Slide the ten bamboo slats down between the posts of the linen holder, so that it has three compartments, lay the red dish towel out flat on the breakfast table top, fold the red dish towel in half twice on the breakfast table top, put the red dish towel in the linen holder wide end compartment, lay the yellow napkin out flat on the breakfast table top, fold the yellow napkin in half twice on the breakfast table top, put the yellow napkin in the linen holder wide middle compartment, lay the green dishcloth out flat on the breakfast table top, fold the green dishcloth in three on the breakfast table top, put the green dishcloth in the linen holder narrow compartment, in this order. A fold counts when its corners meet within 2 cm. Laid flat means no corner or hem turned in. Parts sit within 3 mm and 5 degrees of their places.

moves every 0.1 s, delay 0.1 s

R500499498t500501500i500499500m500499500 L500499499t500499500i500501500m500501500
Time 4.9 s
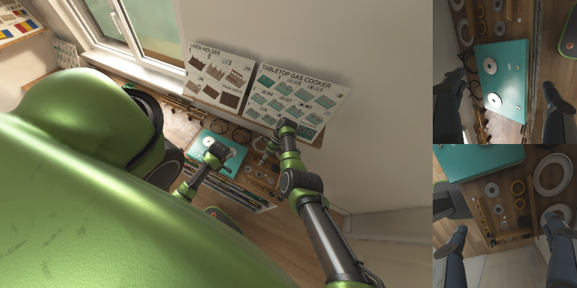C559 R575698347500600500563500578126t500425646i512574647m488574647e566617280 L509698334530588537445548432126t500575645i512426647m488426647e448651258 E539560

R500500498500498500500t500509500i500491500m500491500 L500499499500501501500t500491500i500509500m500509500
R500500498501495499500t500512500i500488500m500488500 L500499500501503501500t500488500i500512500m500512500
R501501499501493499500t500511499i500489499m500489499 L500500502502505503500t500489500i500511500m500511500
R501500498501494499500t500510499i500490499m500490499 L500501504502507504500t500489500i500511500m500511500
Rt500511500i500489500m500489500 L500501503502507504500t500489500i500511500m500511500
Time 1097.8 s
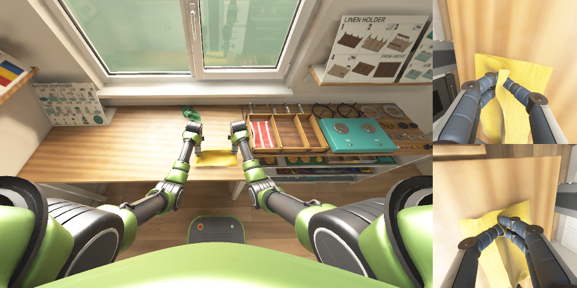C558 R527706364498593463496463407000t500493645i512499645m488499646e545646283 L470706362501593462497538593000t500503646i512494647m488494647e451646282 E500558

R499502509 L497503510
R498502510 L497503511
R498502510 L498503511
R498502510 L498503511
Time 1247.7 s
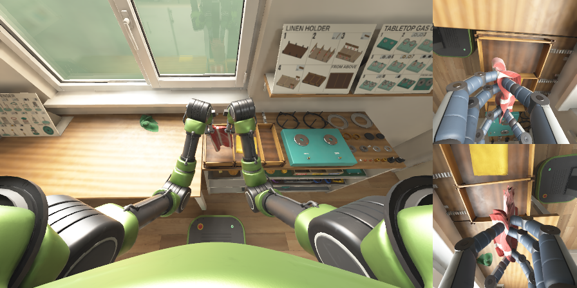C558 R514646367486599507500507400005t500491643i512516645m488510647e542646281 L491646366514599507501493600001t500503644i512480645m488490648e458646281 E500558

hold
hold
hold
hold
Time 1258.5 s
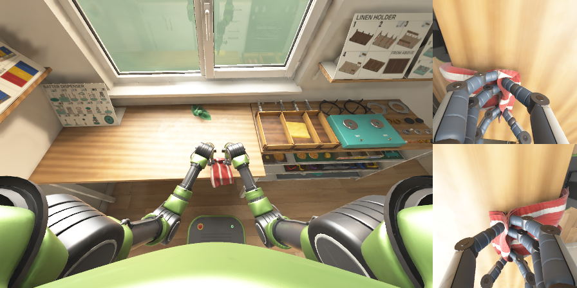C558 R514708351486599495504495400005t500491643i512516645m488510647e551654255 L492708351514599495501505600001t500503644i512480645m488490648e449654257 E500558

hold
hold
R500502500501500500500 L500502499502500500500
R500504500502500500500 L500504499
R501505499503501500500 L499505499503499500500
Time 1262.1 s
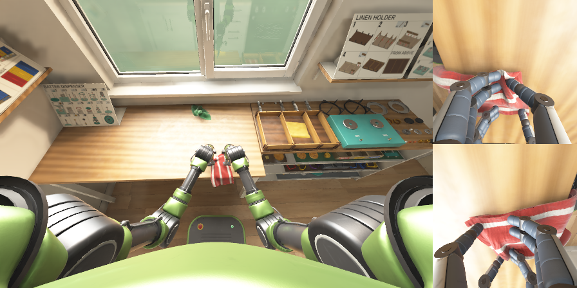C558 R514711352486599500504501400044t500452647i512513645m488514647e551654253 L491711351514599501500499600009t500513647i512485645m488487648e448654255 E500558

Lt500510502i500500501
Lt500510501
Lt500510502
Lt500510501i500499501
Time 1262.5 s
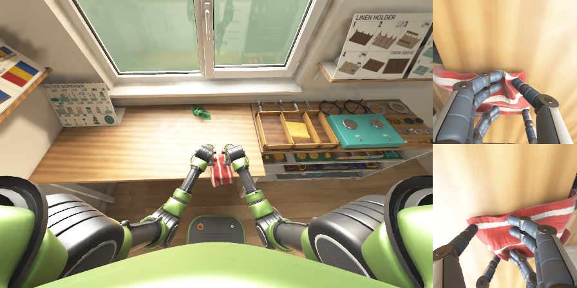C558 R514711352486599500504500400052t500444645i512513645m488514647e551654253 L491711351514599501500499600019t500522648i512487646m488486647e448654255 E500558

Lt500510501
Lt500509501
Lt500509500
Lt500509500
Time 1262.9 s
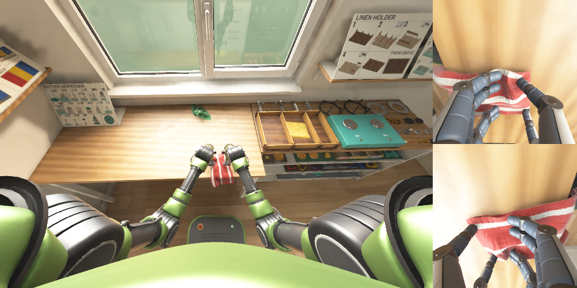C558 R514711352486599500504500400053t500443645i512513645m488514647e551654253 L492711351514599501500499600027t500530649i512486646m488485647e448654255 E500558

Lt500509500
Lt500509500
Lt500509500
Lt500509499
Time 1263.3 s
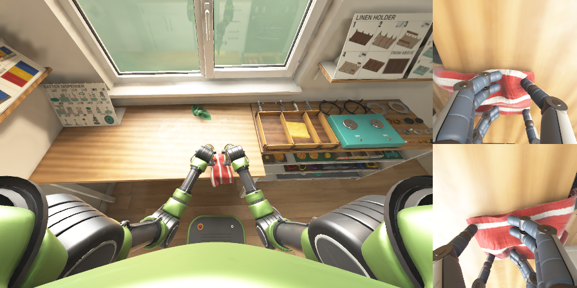C558 R514711352486599500504500400053t500443645i512513645m488514647e551654253 L491711351514599501500499600034t500537649i512486646m488485647e448654255 E500558

Lt500508499
Lt500508499
Lt500509499
Lt500509499
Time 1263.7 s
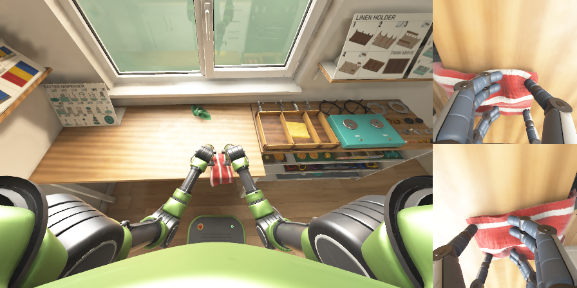C558 R514711352486599500504500400053t500443645i512513645m488514647e551654253 L491711351514599501500499600040t500543648i512488646m488486647e448654255 E500558

Lt500509499
Lt500507498
hold
Lt500503499
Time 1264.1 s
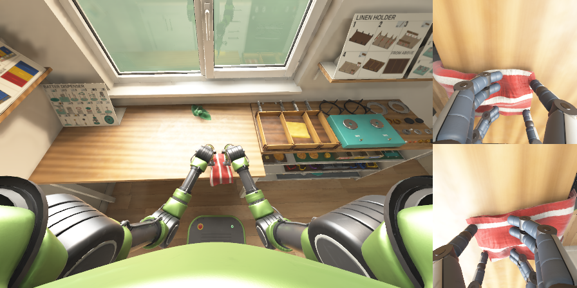C558 R514711352486599500504500400053t500443645i512513645m488514647e551654253 L491711351514599501500499600051t500554647i512487646m488485647e448654255 E500558

hold
hold
hold
hold
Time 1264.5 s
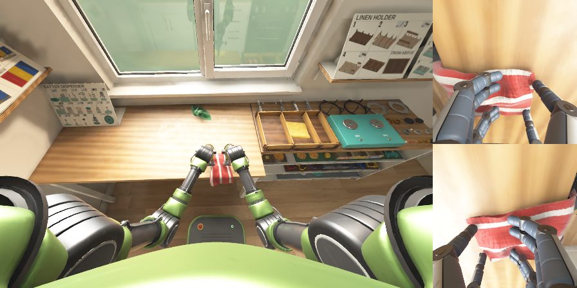C558 R514711351486599500504500400053t500443645i512513645m488514647e551654253 L491711351514599501500499600053t500557646i512487646m488485647e448654255 E500558

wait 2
R500496499
R500491499
R500485498
R500482498i500501501
R500481498
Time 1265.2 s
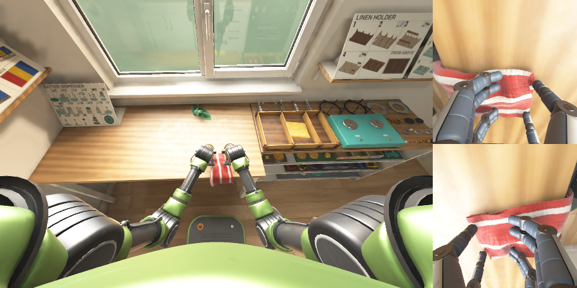C558 R514709351486599499504500400054t500443645i512514646m488514647e551654252 L491711351514599501500499600054t500557646i512487646m488485647e448654254 E500558

R500482499
R500487499
hold
hold
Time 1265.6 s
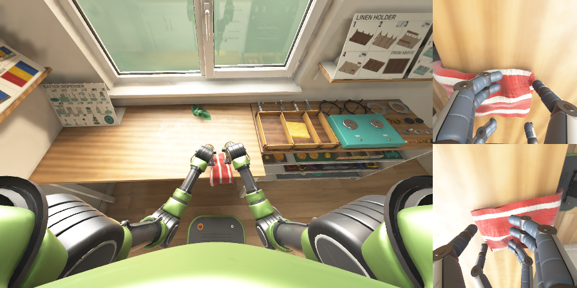C558 R514703351486599500504500400054t500443645i512515647m488514647e551654252 L491711351514599501500499600054t500557646i512487646m488485647e448654255 E500558

hold
hold
Rt500496503i500507500m500507500
Rt500489500
Rt500482496i500505500
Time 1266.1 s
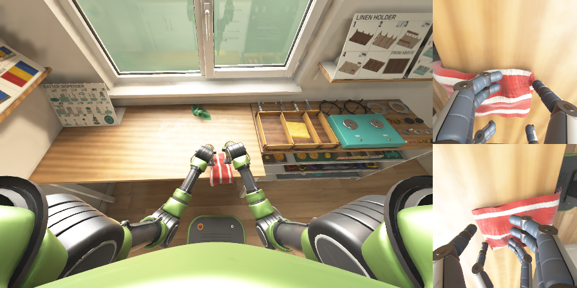C558 R514703351486599500504500400060t500441647i512518647m488517647e551654252 L491711351514599501500499600054t500557646i512487646m488485647e448654254 E500558

Rt500479494
Rt500483495
Rt500487495
R500499499t500488494
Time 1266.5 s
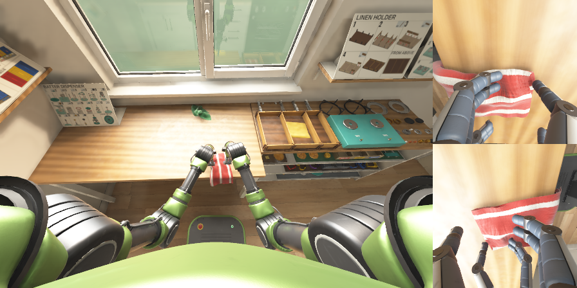C558 R514703351486599500504500400086t500418641i512521647m488521647e551654252 L491711351514599501500499600054t500557646i512487646m488485647e448654254 E500558

Rt500488493
Rt500490494
hold
hold
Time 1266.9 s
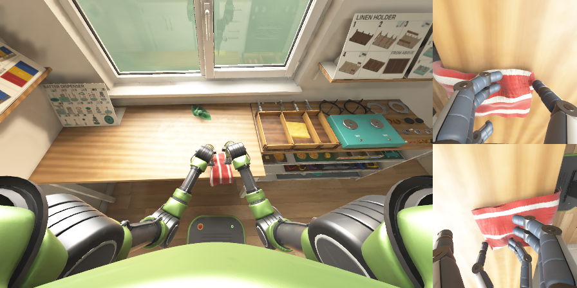C558 R514703351486599500504500400099t500405634i512521647m488521647e551654252 L491711351514599501500499600054t500557646i512487646m488485647e448654254 E500558

R501496494503501500500
R502493489506502501500
R502489480510503501500
R503487473513504501500
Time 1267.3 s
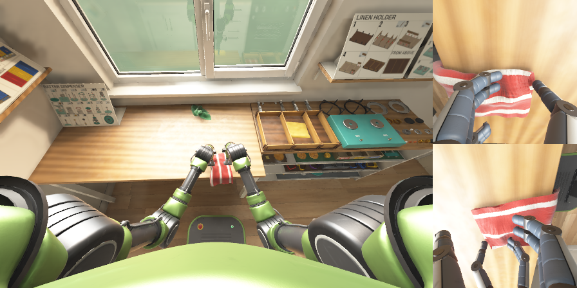C558 R514702349486599503503503400101t500403632i512521647m488521647e552654250 L491711351514599501500499600054t500557646i512487646m488485647e448654254 E500558

R503489467516505501500
R504492464517505501500
R504496461517504502500
R504501459516503501500
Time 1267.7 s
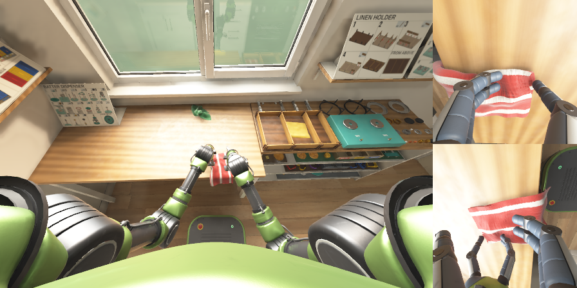C558 R515698340485597520497520402101t500403632i512521647m488521647e558654236 L491711351514599501500499600053t500557646i512487646m488485647e448654255 E500558

R504508456515503501500
R504514453515502500500
R504520453515502500500
R504524454515502500500
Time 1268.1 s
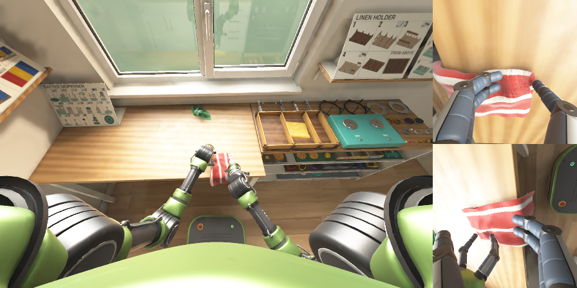C558 R516701327486592537494536407101t500403632i512521647m488521647e570650221 L491711351514599501500499600053t500557646i512487646m488485647e448654255 E500558

R504525461515502500500
R503524467514502501500
R501523475513501501500
R500524479512501501500
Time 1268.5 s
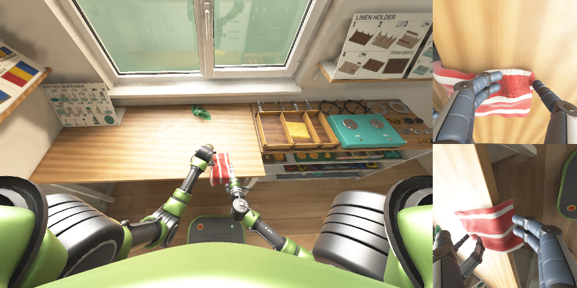C558 R518709315487585551492550414101t500403632i512521647m488521647e585645218 L491711351513599501500499600053t500557646i512487646m488485647e448654255 E500558

R500525483511501500500
R500524485510501500500
R500521489508501500500
R499517493506501500500
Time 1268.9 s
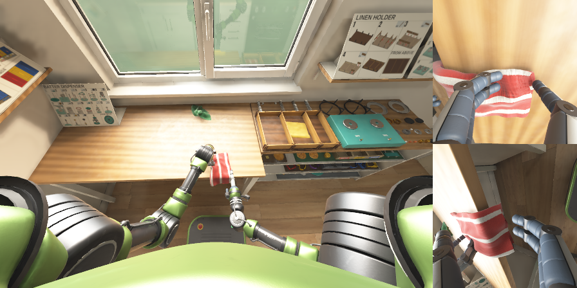C558 R518715310488579560491559420101t500403632i512521647m488521647e591644225 L491711351513599501500499600053t500557646i512487646m488485647e448654255 E500558

R499511496
R499506498
hold
hold
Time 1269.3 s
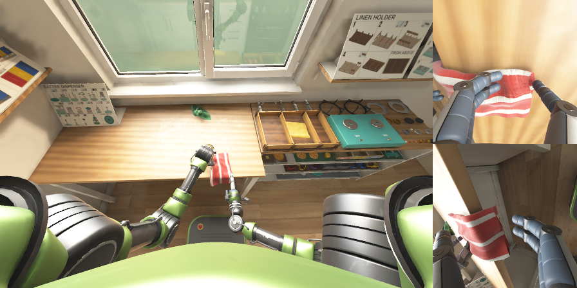C558 R518720309488576564490563423101t500403632i512521647m488521647e591645230 L491711351513599501500499600053t500557646i512487646m488485647e448654255 E500558

hold
R502499499 L500497500
R504498500499500500500 L499493500
R508498500498500500500 L499487500
R511497500496499500500 L499483499
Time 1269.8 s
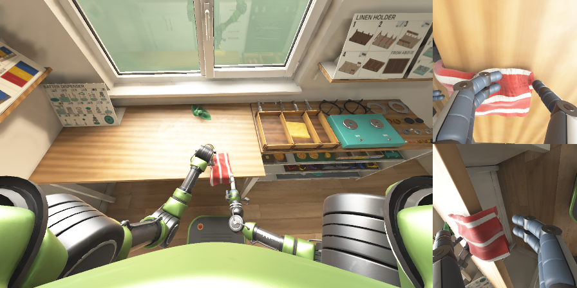C558 R519720308488576563490563423101t500403632i512521647m488521647e591645229 L491710351514599501500499600054t500557646i512486646m488485647e448654255 E500558

R514497501496499500500 L500482499
R515497502495499500500 L501483498
R515497504494499500500 L505487496
R516497506493499500500 L511489492500500501500
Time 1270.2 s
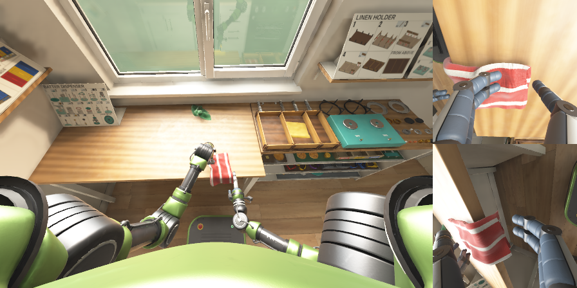C558 R523719309487579559491559420101t500403632i512521647m488521647e592643223 L491705351514599501500499600054t500557646i512486647m488485647e447654255 E500558

R517497508492499500500 L522491485499500502500
R516497510492499500500 L530492479
R514499511491499500500 L532494478500500502500
R511499512491498500500 L528497480500500502500
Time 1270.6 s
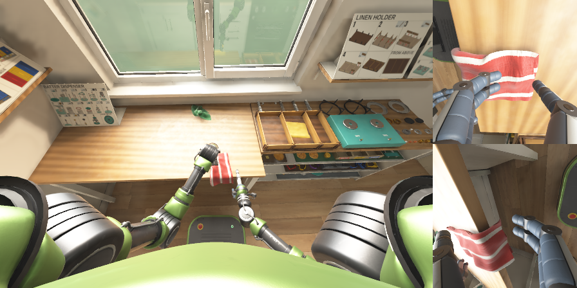C558 R528719312487585552492551415101t500403632i512521647m488521647e587642212 L498702347512599500500500600054t500557646i512486647m488485647e448654255 E500558

R507499512491498500500 L521502484500500502500
R504498513491498500500 L515508488500500502500
R503498513491499500500 L510516491500500502500
R502497514491499500500 L507522493500500502500
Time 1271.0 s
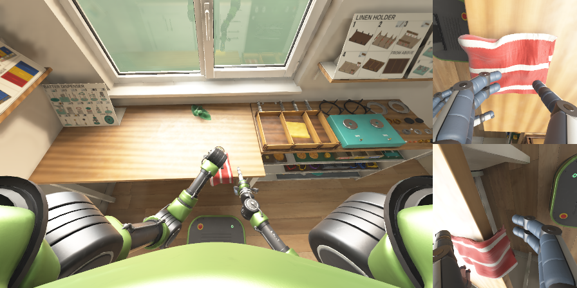C558 R530719316486589542493542409101t500403632i512521647m488521647e577643206 L505703342509600500500500600054t500557646i512486647m488485647e449654254 E500558

R502497512493499500500 L504523495500500502500
R500498510494498501500 L502520497
L501513498500500501500
hold
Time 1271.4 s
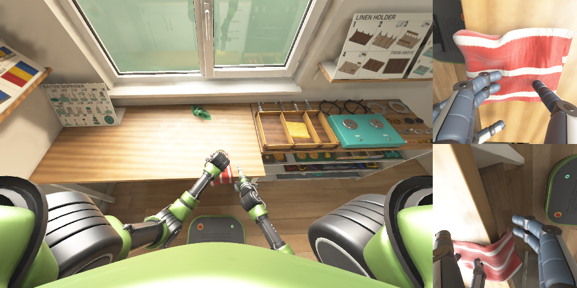C558 R531718319485593535494534406101t500403632i512521647m488521647e570645207 L506710341507600500500500600054t500557646i512486647m488485647e450654254 E500558

hold
hold
hold
hold
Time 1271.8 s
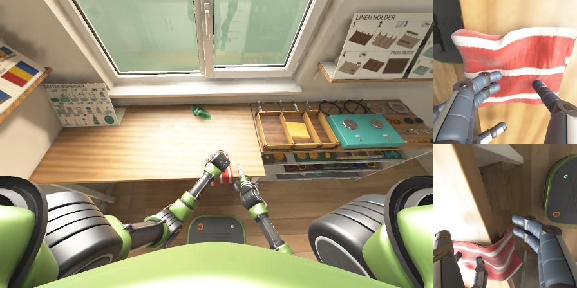C558 R531718320485593534495533406101t500403632i512521647m488521647e569645208 L507711341507600500500500600054t500557646i512486646m488485647e450654255 E500558

L499501502
L499501504
L499501507
L499501508
L499501509
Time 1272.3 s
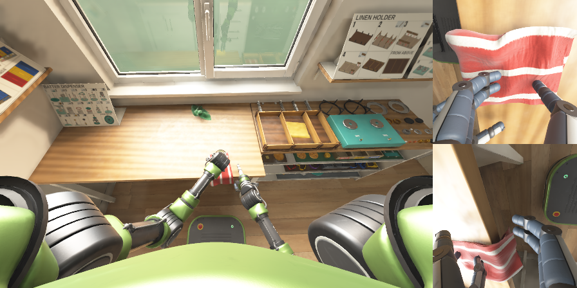C558 R531718320485593534495533406101t500403632i512521647m488521647e569645208 L506711342507600500500500600055t500557646i512485646m488485647e451654255 E500558

L499501509
L500501509
L500501508
hold
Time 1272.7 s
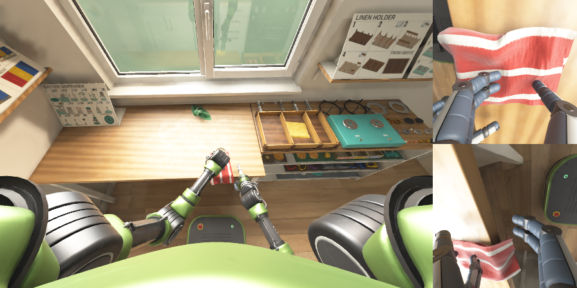C558 R531718320485593534495533406101t500403632i512521647m488521647e569645208 L507711345507600500500500600055t500557646i512485646m488485647e452653257 E500558

L499501503
hold
hold
hold
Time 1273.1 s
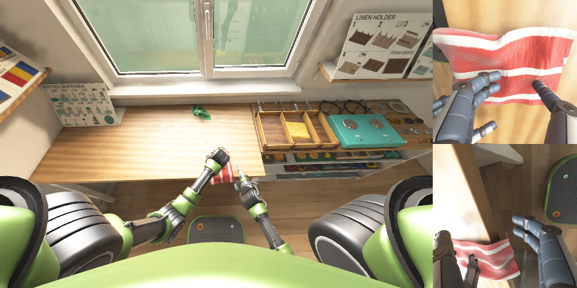C558 R531718320485593534495533406101t500403632i512521647m488521647e569645208 L507711346507600500500500600055t500557646i512485646m488485647e452653258 E500558

hold
hold
hold
hold
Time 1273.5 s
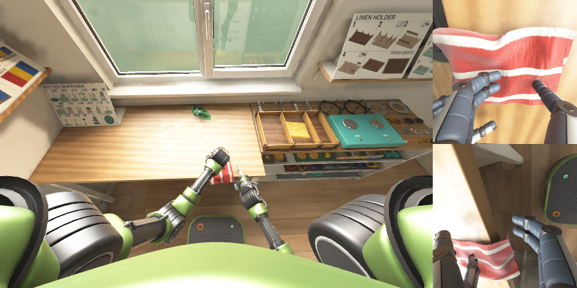C558 R531718320485593534495533406101t500403632i512521647m488521647e569645208 L507711346507600500500500600055t500557646i512485646m488485647e453653258 E500558

hold
R499500489504501499500
R499501479508502499500
R498502470511502499500
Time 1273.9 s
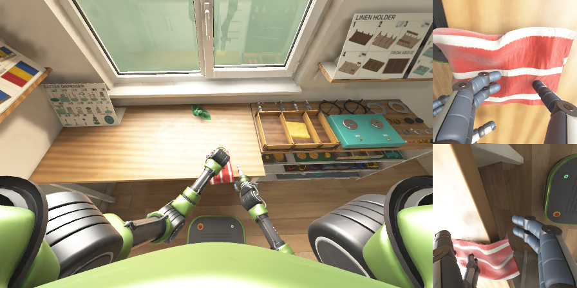C558 R531719318485592535494535406101t500403632i512521647m488521647e569645208 L507711346507600500500500600055t500557646i512485646m488485647e453653258 E500558

R497502468513502500500
R496501468514502501500
R496500471515502501500
R497498480512501501500
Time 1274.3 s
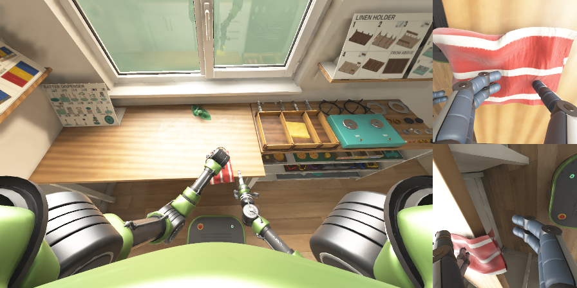C558 R530719309487587547492547412101t500403632i512521647m488521647e583641207 L507711346507600500500500600054t500557646i512485646m488485647e452653259 E500558

hold
hold
hold
hold
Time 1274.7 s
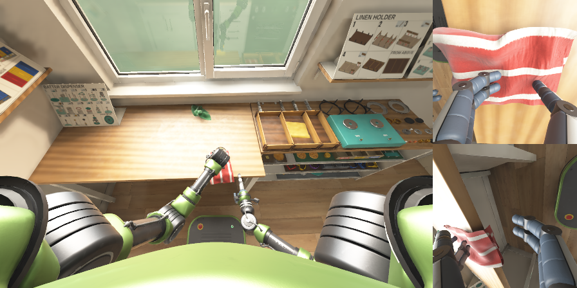C558 R530719305487583554491554416101t500403632i512521647m488521647e595639214 L507711346507600500500500600054t500557646i512485646m488485647e452653258 E500558

R500500499
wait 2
R498504499501500500500t500527513i500507500m500507500
R497509498503501500500t500534513
R494515498507501500500
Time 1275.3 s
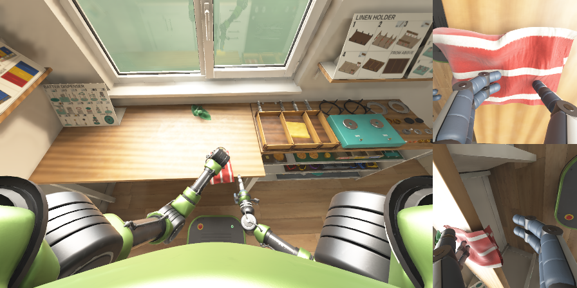C558 R530720305487583555491554416090t500416641i512524647m488524647e595639215 L507711346507600500500500600054t500557646i512485646m488485647e452653259 E500558

R491520498509501500500t500516502
R489524500511501500500t500513500
R488526501512502500500t500512500
R488526501512502500500t500512500
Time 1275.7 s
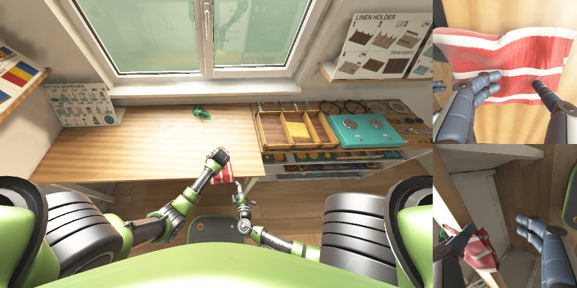C558 R527726305487577563490562422068t500442645i512528647m488528647e596642225 L507711346507600500500500600054t500557646i512485646m488485647e452653258 E500558

R487526500512502500500t500512500
R487525501512502499500t500512500
R486524504512502499500t500512500
R485522509512502500500t500512500
